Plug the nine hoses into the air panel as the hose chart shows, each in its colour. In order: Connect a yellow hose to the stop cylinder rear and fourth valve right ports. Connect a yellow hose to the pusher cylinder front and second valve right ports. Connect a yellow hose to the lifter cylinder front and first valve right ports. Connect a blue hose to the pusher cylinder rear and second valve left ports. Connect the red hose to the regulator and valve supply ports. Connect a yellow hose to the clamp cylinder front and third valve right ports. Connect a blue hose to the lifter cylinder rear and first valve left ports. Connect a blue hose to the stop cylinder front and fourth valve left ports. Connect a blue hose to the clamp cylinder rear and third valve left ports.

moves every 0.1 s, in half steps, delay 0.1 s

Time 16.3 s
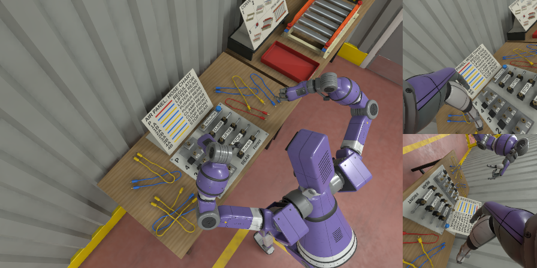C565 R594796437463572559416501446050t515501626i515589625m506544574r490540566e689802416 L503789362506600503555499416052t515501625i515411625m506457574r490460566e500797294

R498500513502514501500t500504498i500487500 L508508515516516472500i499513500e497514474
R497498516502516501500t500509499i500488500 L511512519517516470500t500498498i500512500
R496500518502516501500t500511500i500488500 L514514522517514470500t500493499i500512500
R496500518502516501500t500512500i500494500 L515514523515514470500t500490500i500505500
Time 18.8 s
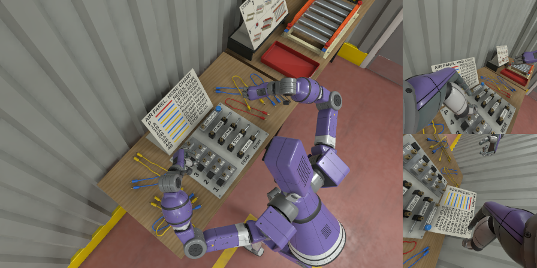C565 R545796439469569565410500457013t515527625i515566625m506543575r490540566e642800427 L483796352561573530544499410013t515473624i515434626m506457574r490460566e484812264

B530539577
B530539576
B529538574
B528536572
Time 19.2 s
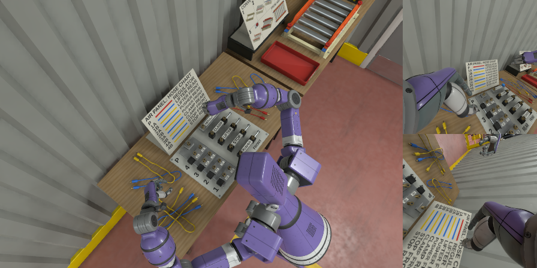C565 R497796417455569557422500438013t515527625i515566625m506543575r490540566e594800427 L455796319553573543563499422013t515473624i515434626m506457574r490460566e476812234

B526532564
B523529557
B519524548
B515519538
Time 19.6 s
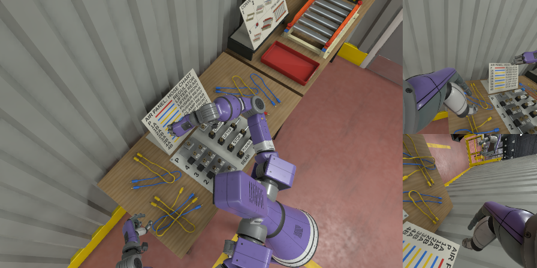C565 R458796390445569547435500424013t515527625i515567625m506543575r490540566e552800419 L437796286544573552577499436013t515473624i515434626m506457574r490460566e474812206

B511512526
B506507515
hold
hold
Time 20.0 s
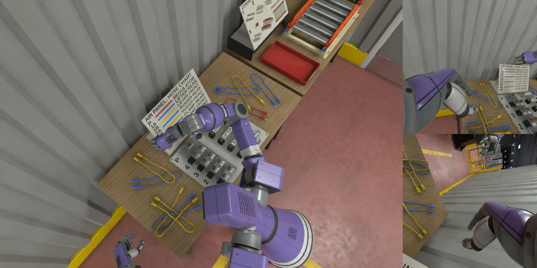C565 R444796376441569542442500419013t515527625i515567625m506543575r490540566e535800413 L431796270539573556582499443013t515473624i515434626m506457574r490460566e475812194

hold
hold
hold
hold
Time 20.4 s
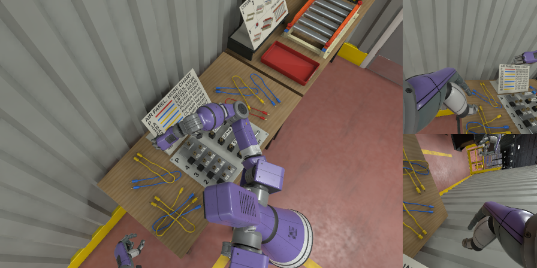C565 R445796376441569542442500419013t515527625i515567625m506543575r490540566e535800413 L432796270539573556582499443013t515473624i515434626m506457574r490460566e475812194

hold
R492510503
R480526504
R465546507
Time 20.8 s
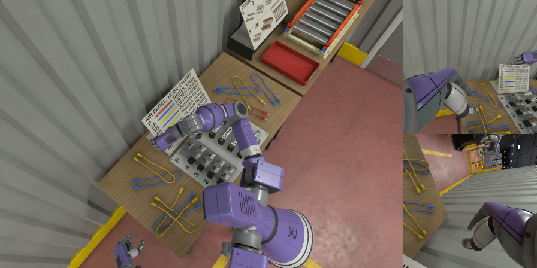C565 R443797376441569542442500419013t515527625i515567625m506543575r490540566e535800413 L432796270539573556582499443013t515473624i515434626m506457574r490460566e475812194

R454562511
R445576513 L499500502
R437582514
R435584515 L499500502502500501500
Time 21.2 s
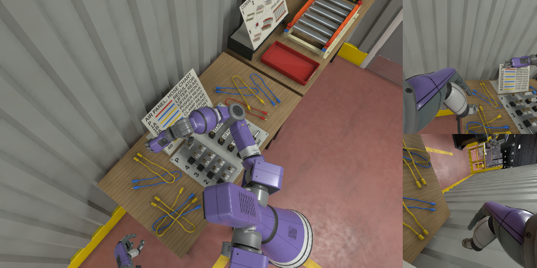C565 R433811378442569542442500419013t515527625i515567625m506543575r490540566e532805413 L431796270539573556582499443013t515473624i515434626m506457574r490460566e475812194

R437586514e477526493
R437586514
R437586516
R435590515500498500500
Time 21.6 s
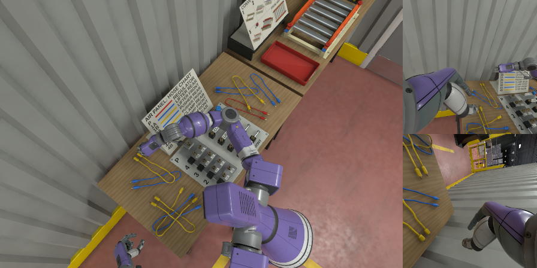C565 R420829382442569542442500419013t515527625i515567625m506543575r490540566e526811411 L431796270539573556582500443013t515473624i515434626m506457574r490460566e475812194

R435586515 L497500501
R437584514
R440588513
R450592511e467534477
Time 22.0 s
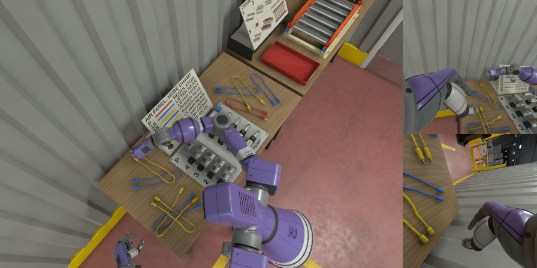C565 R406847385442570541443500418013t515527625i515567625m506543575r490540566e518819407 L431796271539573556582500443013t515473624i515434626m506457574r490460566e475812194

R465592507e476532481
R480590504
R490584502
R497564501
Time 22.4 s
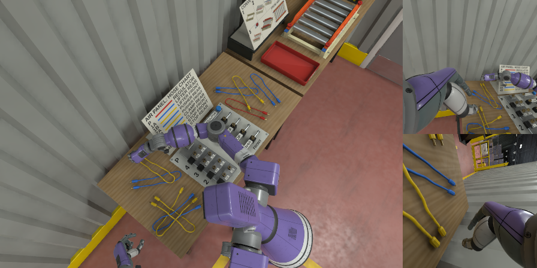C565 R399867386441570541442500418013t515527625i515567625m506543575r490540566e512827402 L431796271539573556582500443013t515473624i515434626m506457574r490460566e475812194

R499542502
R500520500
hold
hold
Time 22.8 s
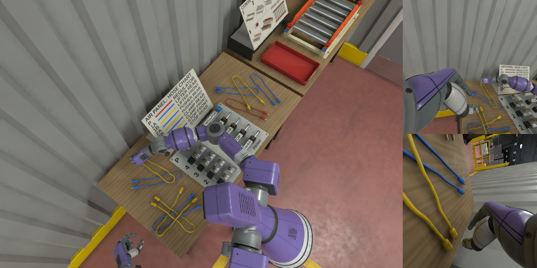C565 R399875386441569542442500418013t515527625i515567625m506543575r490540566e512831401 L431796271539573556582500443013t515473624i515434626m506457574r490460566e475812194

hold
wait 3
R509508491
R518518482498498499500
R526528475500496500500
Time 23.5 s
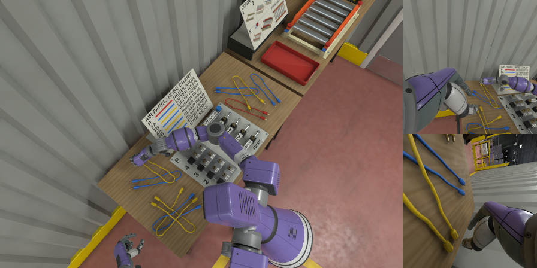C565 R401876385441569541443500418013t515527625i515567625m506543575r490540566e512832401 L431796271539573556582500443013t515473624i515434626m506457574r490460566e475812194

R527532473500496500500
R520536481
R509532491
R499524493
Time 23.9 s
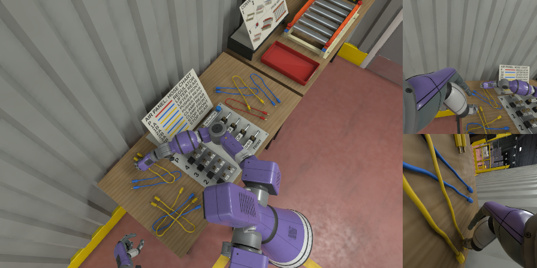C565 R405883381440570540444500417013t515527625i515567625m506543575r490540566e515835402 L431796271539573556582500443013t515473624i515434626m506457574r490460566e475812194

R493516488
R486506479
R483498476
R485484481
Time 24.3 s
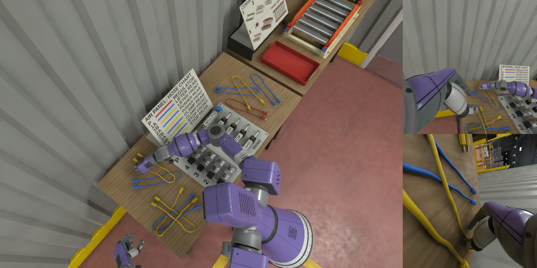C565 R403885377441570540444500417013t514527625i515567625m506543575r490540566e514837401 L431796271539573556582500443013t515473624i515434626m506457574r490460566e475812194

R488468492
R483460512e489474499
R478458527e485466499
R476468531e488476496
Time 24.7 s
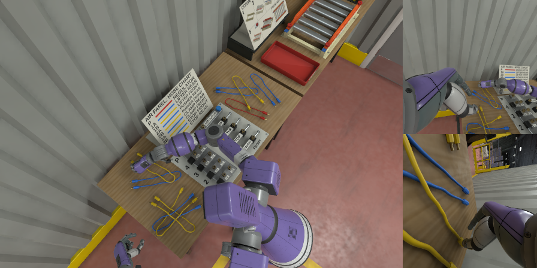C565 R400879378440570540444500417013t515527625i515567625m506543575r490540566e511835399 L431796271539573556582500443013t515473624i515434626m506457574r490460566e475812194

R481478524
R488486514
hold
hold
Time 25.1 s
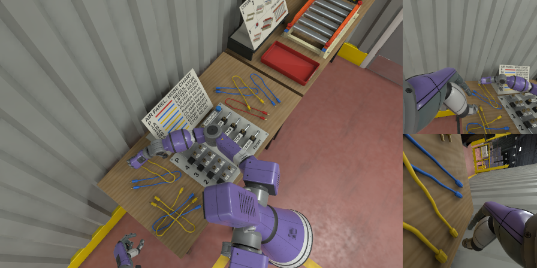C565 R396874382440570540444500417013t515527625i515567625m506543575r490540566e508831398 L431796271539573556582500443013t515473624i515434626m506457574r490460566e475812194

hold
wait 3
R502508501500496500500
R501518503500490500500
R500528504502484501500
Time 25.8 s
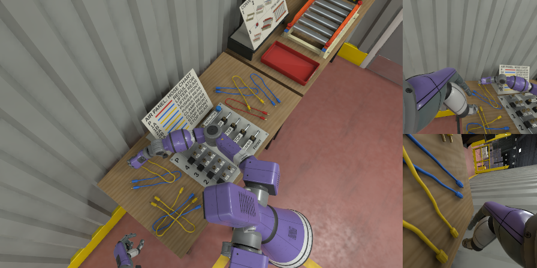C565 R397876382440570539446500416013t515527625i515567625m506543575r490540566e509831398 L431796271539573556582500443013t515473624i515434626m506457574r490460566e475812194

R501534503502482501500
R502534501503486499500
R500530500503492499500
R500524500500496500500
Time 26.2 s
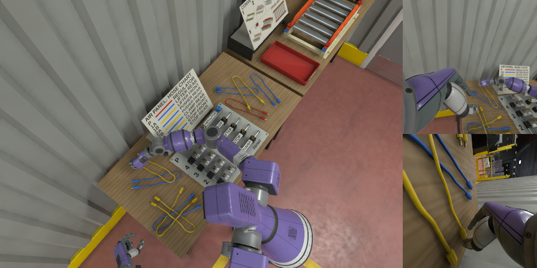C565 R397882382436569533456501410013t515527625i515567625m506543575r490540566e508835397 L431796271539573556582500443013t515473624i515434626m506457574r490460566e475812194

R500520500
R500516500
R500510500
R500510500
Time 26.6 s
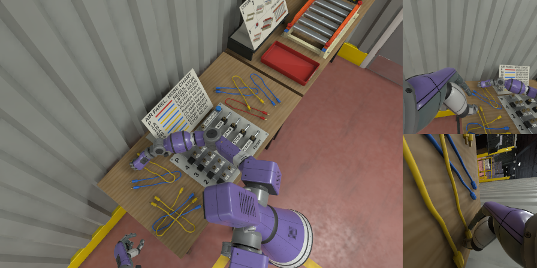C565 R396885382435569532457501410013t514527625i515566625m506543575r490540566e508838396 L431796271539573556582500443013t515473624i515434626m506457574r490460566e475812194

R500510500501500498500
Rt501500499
hold
hold
Rt501500500i500502501
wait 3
Ri500503500
R500508500t500502500i500498500
R500506500t501504500i501495500
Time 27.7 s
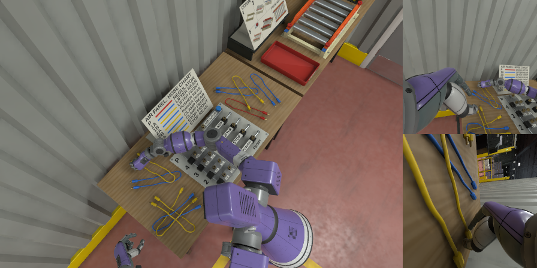C565 R397886382435569532457501410012t515527624i515566625m506543574r490540566e508838396 L431796271539573556582500443013t515473624i515434626m506457574r490460566e475812194

R502502501t500504500
Rt500504500i501494500
Rt500503500i501493499
Rt500503500i501493499
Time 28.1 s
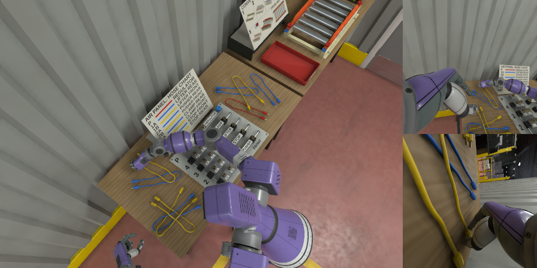C565 R397885382435569532457501410006t515531624i515563626m506543574r490540566e508838396 L431796271539573556582500443013t515473624i515434626m506457574r490460566e475812194

Rt500503500i501493499
Rt500505499i501493498
Rt502518493i504481492m500500497r500500497
Rt504530487i506470485
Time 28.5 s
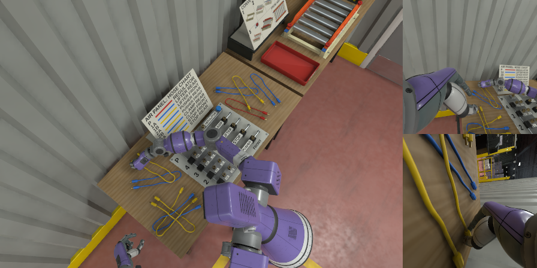C565 R397885382435569532457501410004t515532624i516559626m506543574r490540566e508838396 L431796271539573556582500443013t515473624i515434626m506457574r490460566e475812194

Rt504532485i506468483m500500497r500500497
Ri506468483m500500497r500500497
Rt504531485m500500497r500500497
Rm500500497
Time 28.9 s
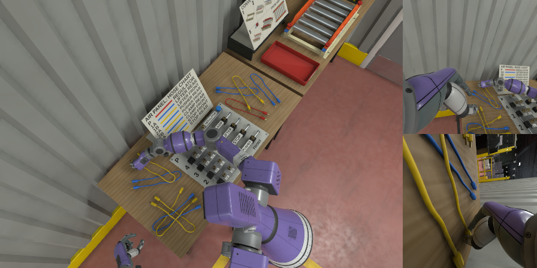C565 R397885382435569532457501410001t515535624i516558625m506544570r490540562e508838396 L431796271539573556582500443013t515473624i515434626m506457574r490460566e475812194

R500498500m500500497r500500497
R500490500500500500500
R500476500499500502500t503528487i506470485m500500497r500501497
R502466501500500504500t502520492i504478490m500500497r500501497e509480513
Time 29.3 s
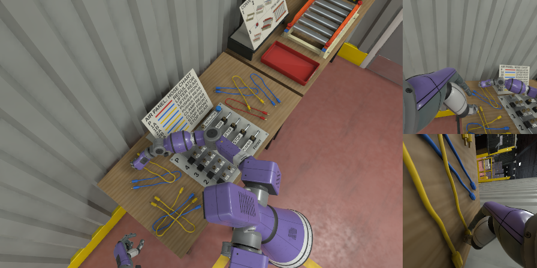C565 R397884382435569532457501410001t516535623i516558625m506544567r490540559e508838396 L431796271539573556582500443013t515473624i515434626m506457574r490460566e475812194

R506456501503502508500t501513496i503485495m500500497
R510450498504504511500m500500497r500501498
R513448497507506517500i501484494m500501498
R516450495512506521500r500502500
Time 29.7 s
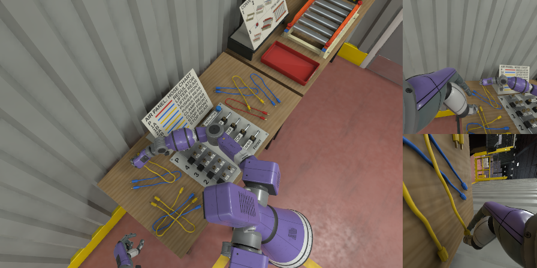C565 R398874382431564535455500411002t515533624i517558626m506544564r490542556e511833400 L431796271539573556582500443013t515473624i515434626m506457574r490460566e475812194

R521452493515506528500
R524450492516506530500t502516495i502486495
R523454494517508533500t502518494i502484494
R521452495519510534500t503521492i503481492 L499500502
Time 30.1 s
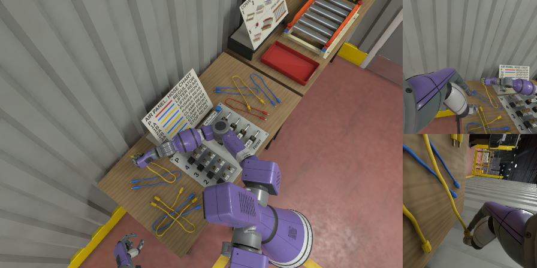C565 R402863381422545544451500413003t515533624i517558625m506545563r490543556e519834405 L431796271539573556582500443013t515473624i515434626m506457574r490460566e475812194

R522450495520510532500t503524491i503477490 L498502504498498499500
R522446495520508532500t503527488i504474487 L499504506
R522442495520508532500t504529487i503471485 L500508518499494502500
R521436493522506533500t505532484i504468482 L499512529499490502500
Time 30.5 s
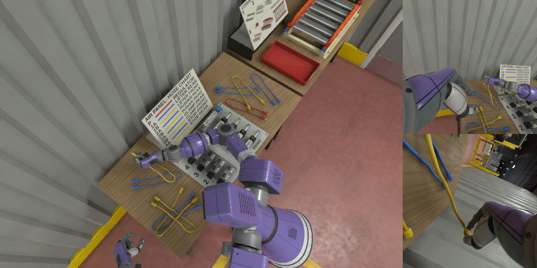C565 R407851380418519554445500416002t515534624i518558626m506545563r490543556e526844405 L431797272539573556583499444013t515473624i515434626m506457574r490460566e475812194

R521430488522504533500 L496518540500486500500
R521424486522502533500e511514496 L495522551500484500500
R521416486522502533500i507469483e507508499 L495528560500480500500
R521412486523500531500t503529487i506471486e503506499 L497530565502478501500
